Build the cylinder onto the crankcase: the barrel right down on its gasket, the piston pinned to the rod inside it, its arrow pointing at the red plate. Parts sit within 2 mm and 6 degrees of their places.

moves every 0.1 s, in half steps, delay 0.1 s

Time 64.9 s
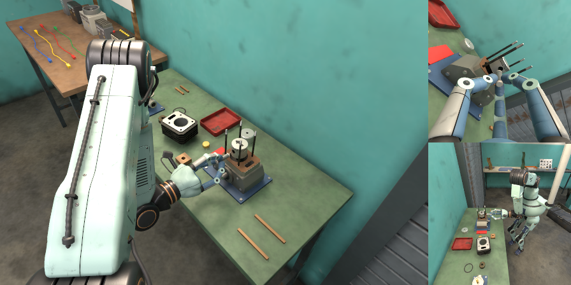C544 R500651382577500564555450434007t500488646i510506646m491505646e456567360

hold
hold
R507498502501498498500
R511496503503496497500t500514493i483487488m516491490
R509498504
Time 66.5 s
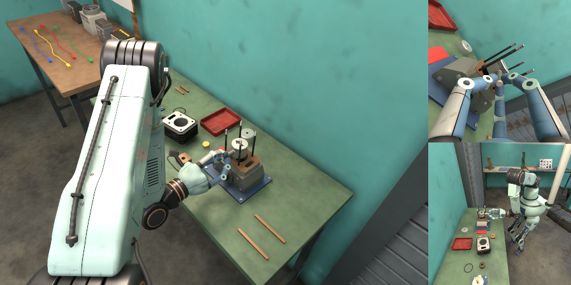C544 R504650384575497566556450435007t500487646i510505646m491505646e462567360

R508500506
R508500508
R509500510
R508500508
R508500508
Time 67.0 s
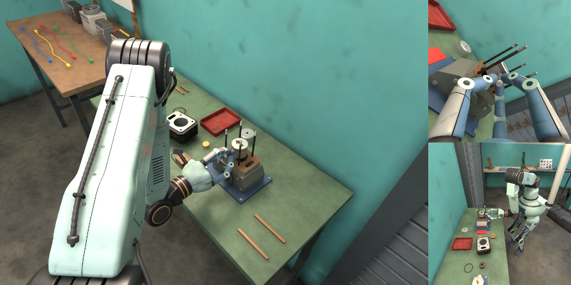C544 R507651386575497566556450435007t500487646i510505646m491505646e464567360

R508500508
R508500506t500511494i487490491m512493493
Rt500504498i495496497m504498498
R502500501t500499500i501500500m499501500
Rt500497500i503502500m497502500
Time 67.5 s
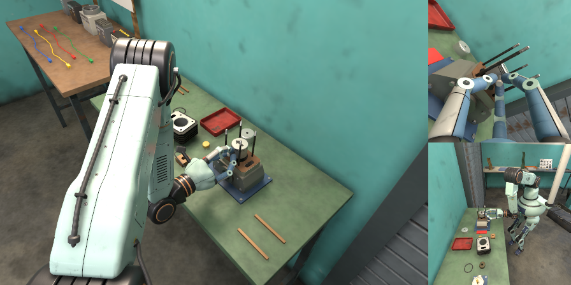C544 R508651388575497566556450435008t500487646i510506646m491505646e466566360

Rt500496500i503502500m496502500
hold
Rt500499500i503502500m497502500
hold
Rt500499500m498501500
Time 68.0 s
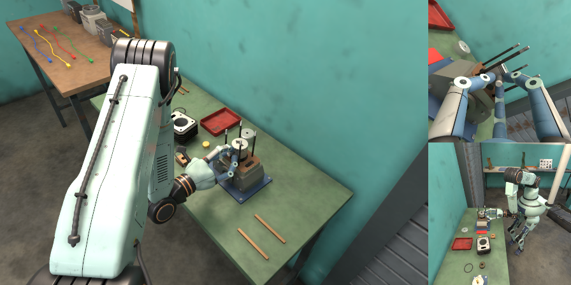C544 R508651388575497566556450435018t500483646i514508646m486508646e466566360

hold
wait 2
R486500487t500493500i506503500m494504500
R471498477t500482500i516509500m484510500
R464494483t500475501i526515500m474515501
R465490495t500471500i526515500m474515500
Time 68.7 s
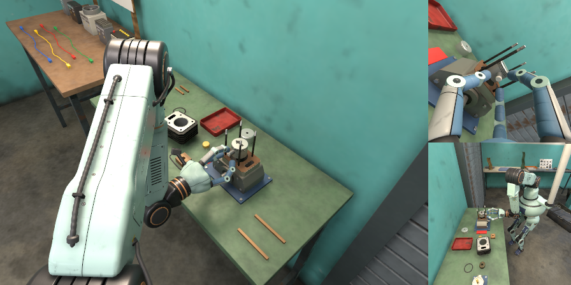C544 R504650385575498567557449435043t500469646i525514647m475515646e463567360

R470484512m482510500
R474480526
R473476530
R473476530
R482482526i501501500
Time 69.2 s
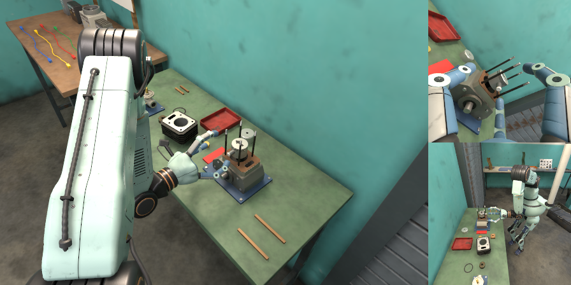C544 R496645390575497566556449435093t500445646i547527646m453527647e455561358

R496490518
R503496510
R502500506
hold
R500500500
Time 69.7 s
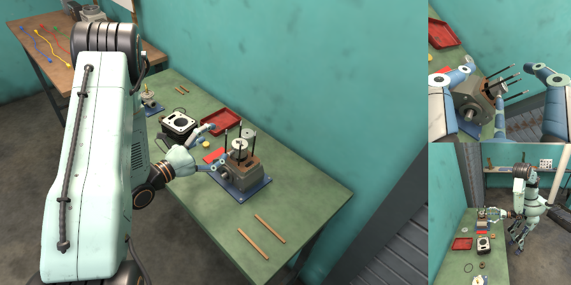C544 R495643393575497566556450435093t500445646i547527647m453527647e454558357

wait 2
R507502504
R515502508
R520502511
R518500512
R511500509
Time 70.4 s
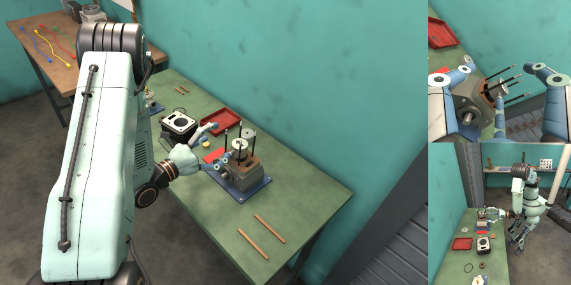C544 R498644395575497566556450435094t500445646i547527647m453527647e456558357

R508500508
R508500506
R506500507
hold
R499500498
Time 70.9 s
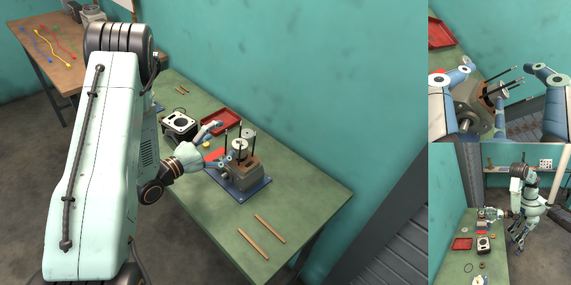C544 R500644397575497566556450435094t500445646i547527647m453527647e459558357

R489500491
R479498483
R476498480
R478500481
R487502489
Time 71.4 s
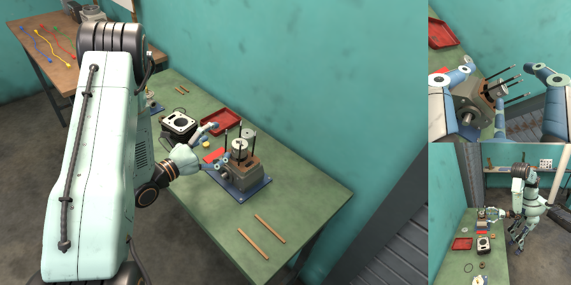C544 R498643395575497567557450435094t500445646i547527647m453527647e455558357

hold
hold
R499498502503512510500
R494498508505526519500t500494500i505503500m495503500
R484498519508538529500t500483500i515509500m484509500
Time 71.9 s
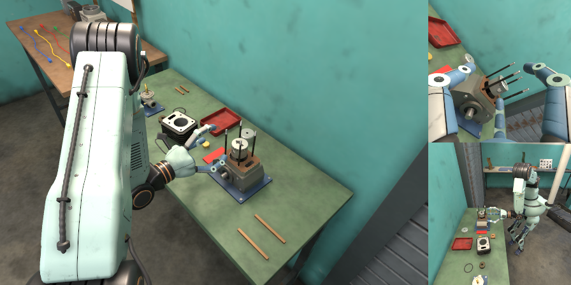C544 R495644393575498566556450434094t500445646i547527647m453527647e453557356

R479500531511544541500t500476500i521512500m479512500
R470500541515546548500t500485501
R464498549517544549500t500493500
R459500555518542551500t500496500
R456502560519540553500t500497499
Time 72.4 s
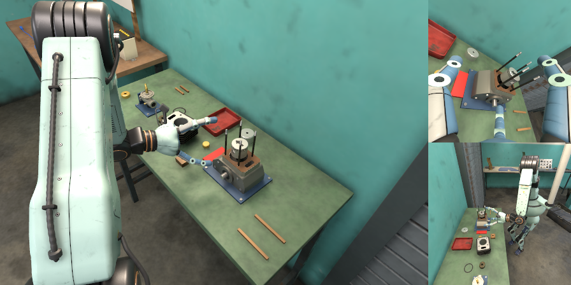C544 R489644401592525531537479409142t500422647i569540647m431540647e446548351

R458500559517538555500t500499500
R459498561518538557500t500501500
R463500562519536555500
R465504563519536555500
R463504564518536557500
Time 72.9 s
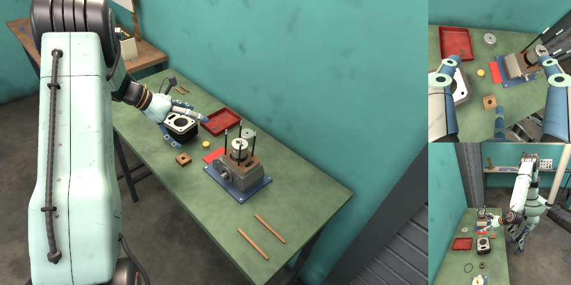C544 R477645417575566507503508400142t500420647i569540647m431540647e448546350

R465504563518536557500
R468508558517536555500
R470512552515538554500
R480516541510540553500
R488520530507540550500
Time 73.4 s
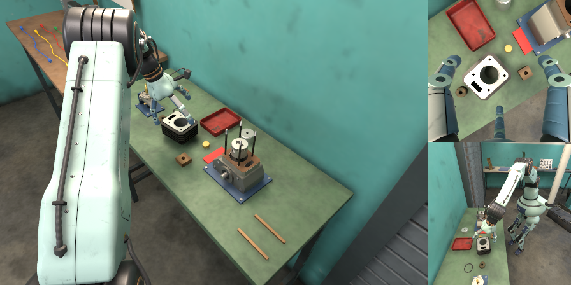C544 R467647433537593502466515407142t500420647i569540647m431540647e455553354

R496520518503534543500
R502520506500524531500
R504530499498514517500
R504536499
R502524499
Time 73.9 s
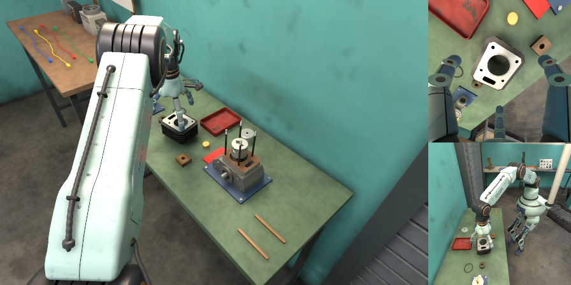C544 R464653439500600500436501423142t500420647i569540647m431540647e464560358

R501510498
hold
hold
hold
R499510498t500505500i496497500m504498500
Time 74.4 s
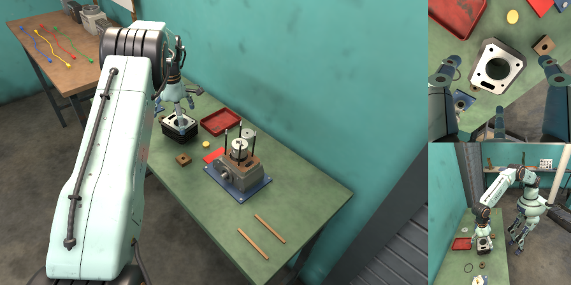C544 R464656439500600500436500423142t500420647i569540647m431540647e464561358

R499520496
R501524498t500504500i496498500m504498500
R501524498t500503500i497499500m503498500
R499524498t500503501i493496502m506496502
R500524500t500501500i499499500m501499500
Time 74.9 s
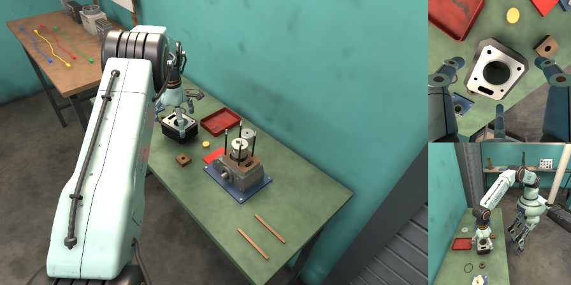C544 R464660438500600500436500423133t500425647i565537647m435537647e464563359

R501524502t500503501i494496501m506496501
R501520502t500499499i502501499m498502499
R500512500t500504501i495497501m504498501
R498506501t500499499i504502499m497502499
Ri503502499
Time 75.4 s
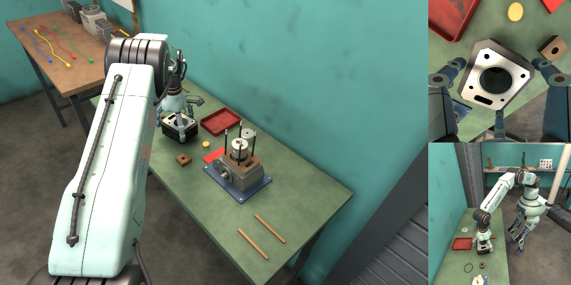C544 R464667438500600500436500423124t500428647i560534648m440535648e464566360

R500500500
Rm498501499
hold
Rt500508500i495497500m504497500
Rt500513500i490494500m510494500
Ri490494500m510494500
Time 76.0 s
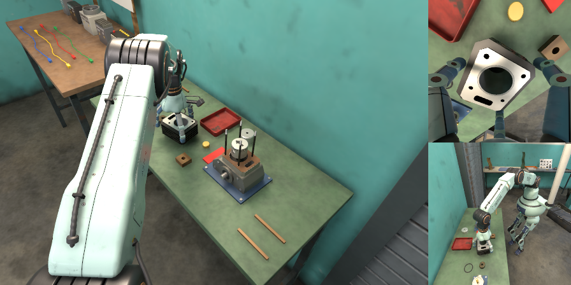C544 R464667438500600500436500423128t500428647i563536647m437536647e464566360

Rt500500501i499500500m505497500
Rt500505502i488493502m511494502
Rt500516502i476486501m523487501
Rt500525500i466480498m532481499
hold
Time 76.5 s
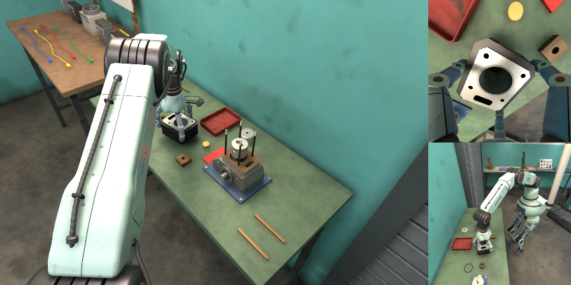C544 R464667438500600500436500423113t500435648i556532647m445532647e464566360

Rm531481498
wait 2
R500486500i468480498
R499472498498502501500
R500460500501510502500
R501454498502520499500i469479497
R505440495502534499500
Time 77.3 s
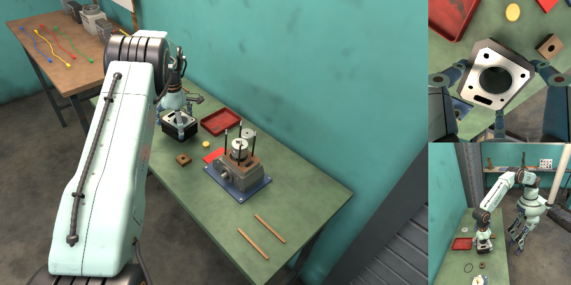C544 R464663438499600499433499426113t500435648i555532647m444532647e464564359

R508434492502548499500
R514436490500554500500
R517442487498554499500
R521442484498552499500
R525444479498552499500i469479497m530480498
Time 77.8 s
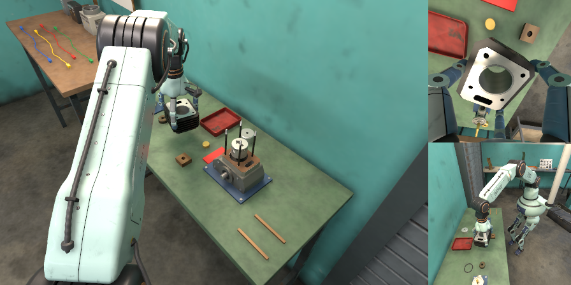C544 R467649436499600499408499461113t500435647i556532647m445532647e465555355

R531444475498554499500
R536446472497552497500
R539448469497552497500
R539450469497552497500
R541450468497552497500i470478497m529480498
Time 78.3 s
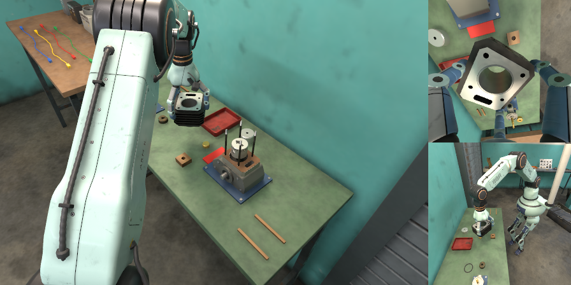C544 R476636429500600497401500511113t500434647i556532647m445532647e469544349

R542452470497552497500
R544452470497554497500
R544456470497554497500
R547458467497552497500
R547460467497552497500
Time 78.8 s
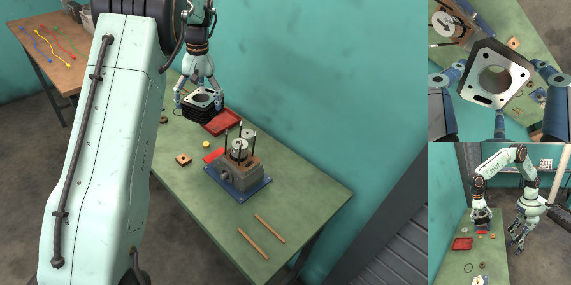C544 R486626422500600495416502555113t500434647i556531647m445532647e474536342

R547462467496554495500t500524500i470478497m528479498
R545466467496552495500
R545468469499552496500
R545472469499552496500
R545472467498552494500
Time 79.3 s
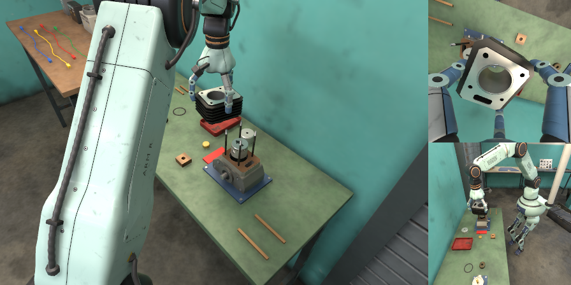C544 R500617412500600494459506591113t500434647i556531647m445531647e479529335

R542476464499552496500i471477497m528479498
R538480465501554496500
R537486467499554496500
R535488470499554496500
R532492475501552496500
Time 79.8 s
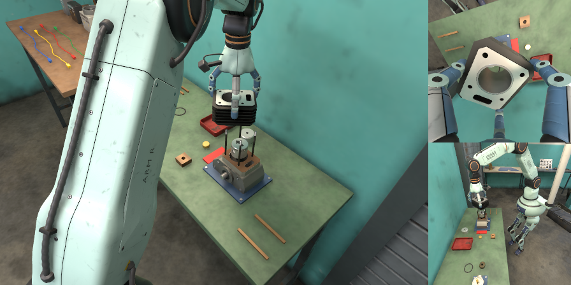C544 R512613402500600494510506599113t500433647i556531647m445531647e482525328

R531494477501552498500
R526498481501552498500
R521500484501552498500i471478497m527478498
R513500486504552499500
R506500490504544499500
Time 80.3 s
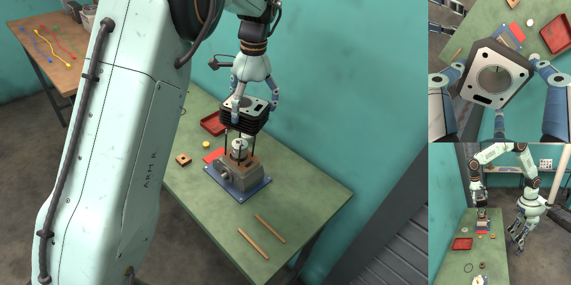C544 R519613397500600496553503585113t500433647i556530647m445531648e485522324

R500502494502534499500
R499510498500518500500
R499518498
R499514498
Ri472478497m526479498
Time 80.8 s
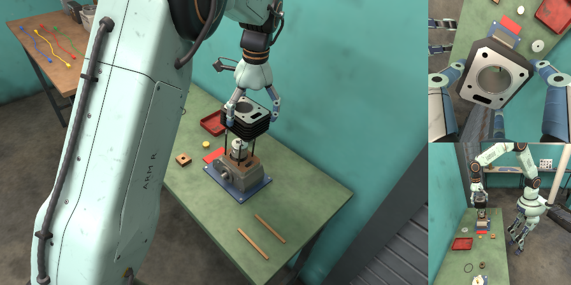C544 R520617396500600499577501564113t500433647i556530647m445530648e485522324

hold
R499492498501500502500
hold
hold
hold
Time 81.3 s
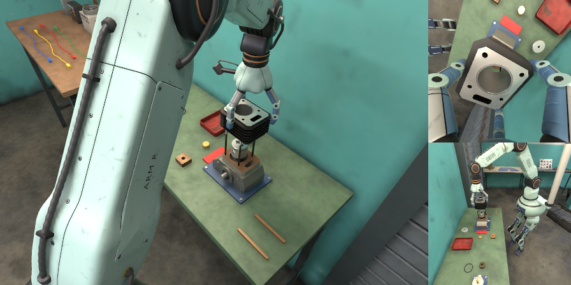C544 R520619395499600499577501564113t500433647i556530647m445530648e485522324

hold
R498492499
Ri473478497m525479498
hold
R499492498
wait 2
R499494498
R499500498502500499500
R499502498
R499502498i474477497m524479498
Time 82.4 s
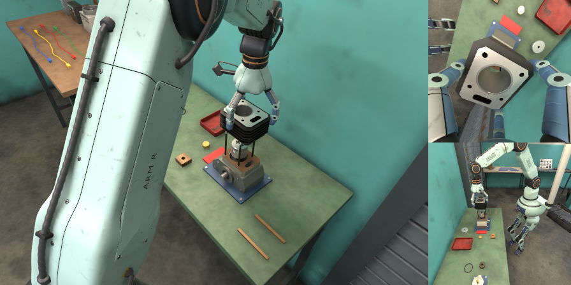C544 R520620395500600500577500564113t500433647i556530647m445530648e485522323

R500502500
R499504498
R499504498
R499502498
R499500498
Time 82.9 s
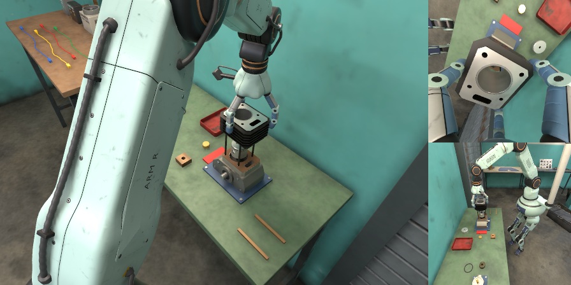C544 R520622395500600500577500564113t500432647i556530647m445530648e486523324

hold
hold
hold
R500508500500500500500i475477497m523479498
R500522500
R499524498
